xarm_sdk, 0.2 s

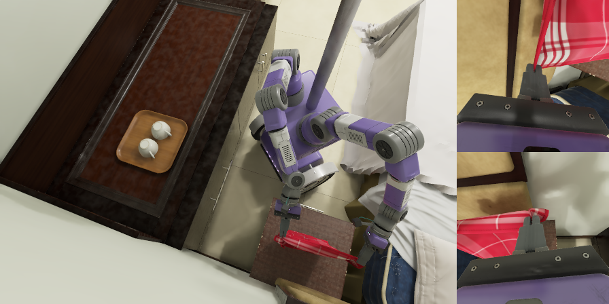R 375 450 370, 51 68 -53, 80 -60 0, 2. L 168 659 374, 68 49 -55, -41 -37 -84, 2. Camera 525 489 1478, -9 -37 -93, -90 42 -8
right.set_servo_cartesian([374.8, 450.2, 370.4, -179.8, -57.8, 52.8])
right.set_gripper_position(19)
left.set_servo_cartesian([168.1, 658.6, 374.3, -123.2, -2.8, -52.1])
left.set_gripper_position(16)

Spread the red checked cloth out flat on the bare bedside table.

right.set_servo_cartesian([412.6, 485.8, 366.4, -179.8, -63.2, 53.8])
right.set_gripper_position(0)
left.set_servo_cartesian([204.0, 694.7, 374.0, -121.5, -2.3, -51.7])
left.set_gripper_position(1)
